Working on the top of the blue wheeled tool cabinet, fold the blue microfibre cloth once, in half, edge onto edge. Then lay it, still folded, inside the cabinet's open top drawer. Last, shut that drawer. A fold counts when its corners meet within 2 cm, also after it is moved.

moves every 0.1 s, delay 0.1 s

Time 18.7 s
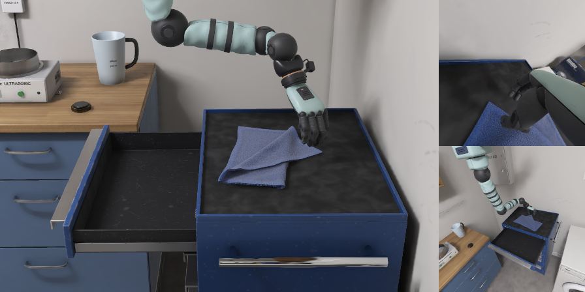C526 R556673615500600501554501416041t515519624i523575626m505575625r487574622l466575609e465612654

R504510503
R505514503499499499500
R505516502
R503516502
R503512501
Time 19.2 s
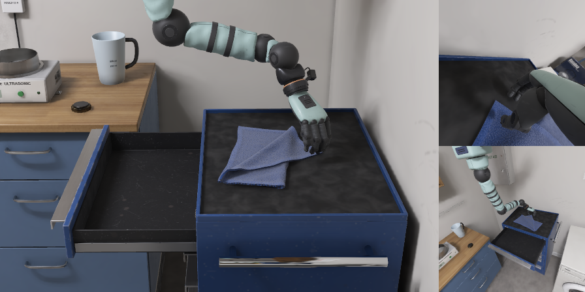C526 R557679616500600500555500416041t515519624i523575626m505575625r487574622l466575609e466612654

R500510501
R500508500
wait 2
R499502500i500499500r500499500l500499500
Rt500504500i500496500m500497500r500496500l501495500
Rt500505500i499495500m500496500r500495500l501494500
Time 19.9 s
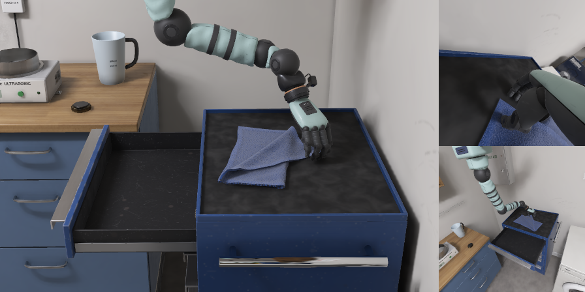C526 R558684616500600500555500416041t515518624i523575626m505575625r487574622l466575609e467612654

Ri499495500m500496500r500495500l501495500
Rt500504500i499494500m500496500r500495500l501495500
R499501500t500504500i499494500m500496500r500495500l501495500
Rt500504500i499494500m500496500r500495500l501496500
Rt500505500i499494500m500496500r500495500l501496500
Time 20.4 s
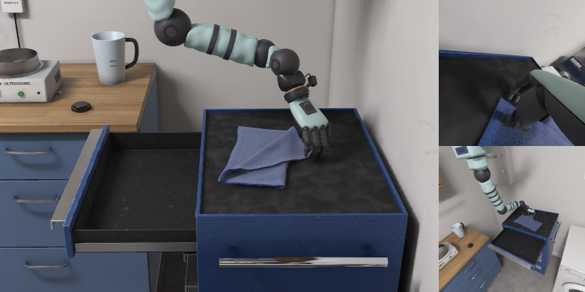C526 R558684616500600500555500416030t515522624i522566626m505569625r488566622l468566609e467612654

Rt500505500i499494500m500496500r500494500l501496500
Rt500505500i499494500m500496500r500494500l501496500
Rt500506500i499494499m500496500r501494500l501496500
Rt500506500i499493499m500496500r501494500l501496500
Rt500506500i499494500m500496500r501494500l501496500
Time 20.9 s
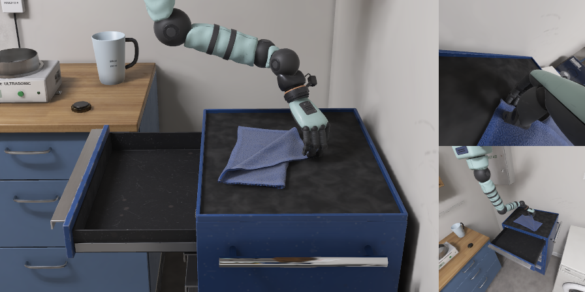C526 R558683616500600500555500416019t515527625i521558626m505563625r488559622l469561609e467612654

Rt500506500m500496500r501494500l501496500
Rt501507500i500494499m500495500r501494500l501496500
Rt501507499m500495500r500495499l501496500
Rt501506499m500495500l501496500
Rt501503499m500495500l501495500
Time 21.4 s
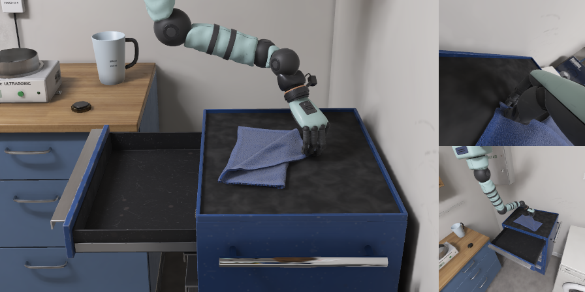C526 R558683616500600500555500416005t514533625i521550626m505555625r489549622l471554609e467612654

Rm500495500l501496500
Rm500495500
Rt501506499i500498499m500499499
Rt503524492i499488495m500495497
R499502500t505540481i498480490m500491494
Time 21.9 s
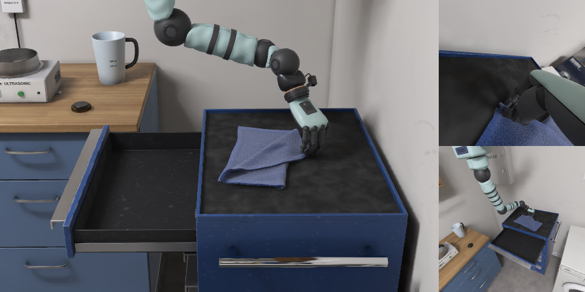C526 R558683616501600500555500416003t515532625i521549625m505550626r489547621l472549609e467612654

Rt507549472i498474486m500487493
hold
hold
Rt508546472i498473485
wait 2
R498497501
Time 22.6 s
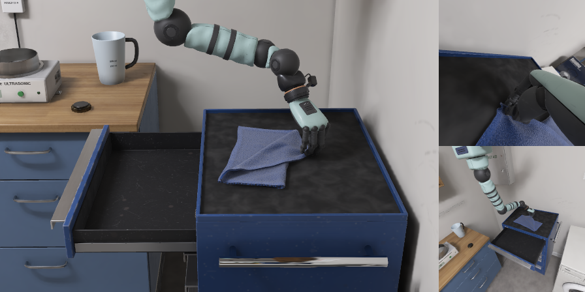C526 R558684616501600500555499416000t514536624i521550625m505550625r489547621l472549609e467612654

R495490503499498500500
R492481507499497500500
R488473510498495499500
R484467514497492498500
R478467517496489497500
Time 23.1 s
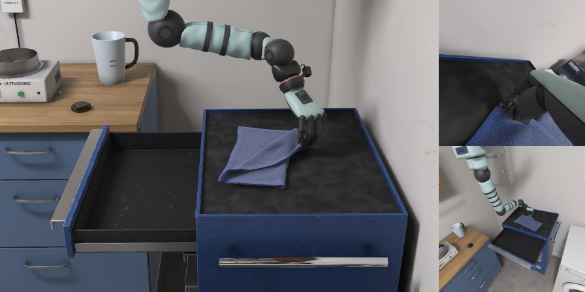C526 R555675619502600498559497419000t514537624i521550625m505550625r489547621l472549609e462613655

R476469521496487496500
R472473523495486496500
R470480524495485495500
R468488525496484495500
R468496526496484494500
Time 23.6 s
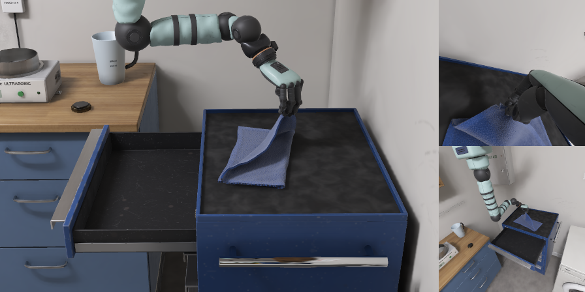C526 R542660630511599491576486436000t514537624i521550625m505550625r489547621l472549609e438615654

R469503526496484494500
R469510525497484494500
R470514524498485493500
R472518523498486494500
R475521520498487495500
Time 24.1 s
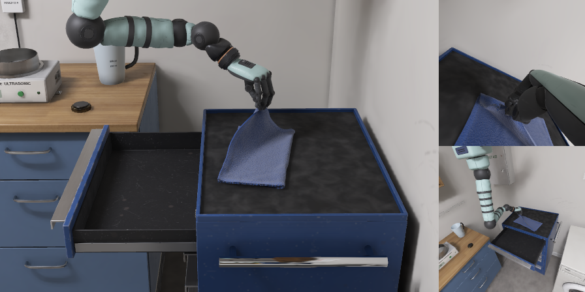C526 R525662643525596489589473462000t514537624i521550625m505550625r489547621l472549609e410609642

R481522516499490495500
R484520512500493496500
R490514508500495498500
R494509505500497499500
R498504503
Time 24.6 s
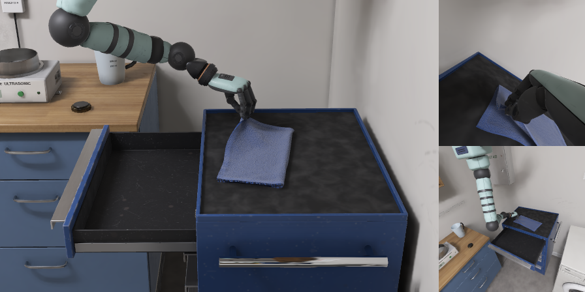C526 R515672651534594491591465479000t514537624i521550625m505550625r489547621l472549609e406604629

hold
hold
hold
hold
R498503504500499500500
R496506507500498500500
